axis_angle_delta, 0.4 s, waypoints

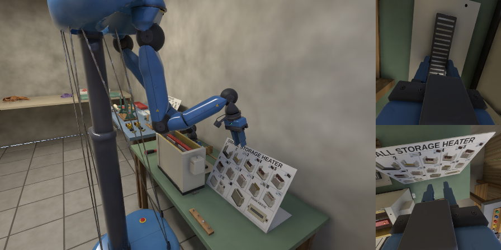R 406 -439 336, 24 -17 -95, 3 -98 18, 27. L 459 -5 27, 0 -35 -94, -100 0 0, 44. Base. Camera -237 -1031 708, 49 81 -32, 86 -52 0

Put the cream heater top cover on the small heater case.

right position: 0.0 0.0 0.0
left position: 0.1 0.0 1.3; rotation: 0.23 -0.78 0.58 0.1; gripper: 3.4
